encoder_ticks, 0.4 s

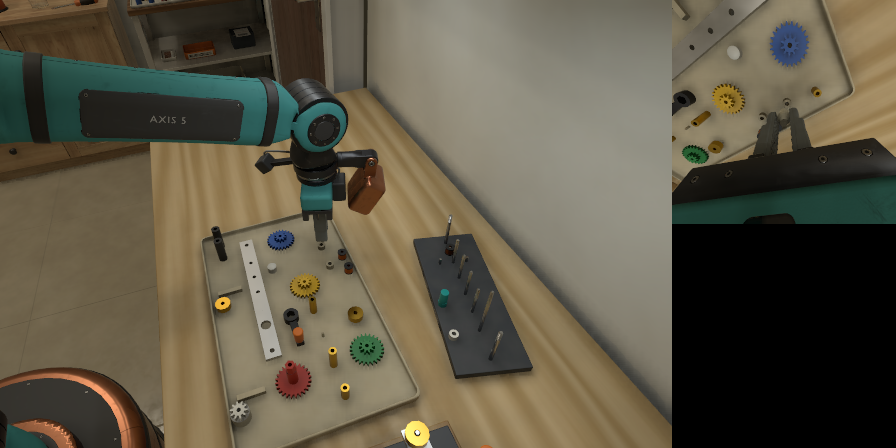R joints -15 10 98 0 71 25, 725 180 857, 0 0 -100, 18 98 0, 17. Camera 674 -363 1381, 10 72 -69, 98 -18 -4
1876,2166,3167,2050,2856,2336,17

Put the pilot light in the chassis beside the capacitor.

1954,2201,3087,2053,2901,2296,0
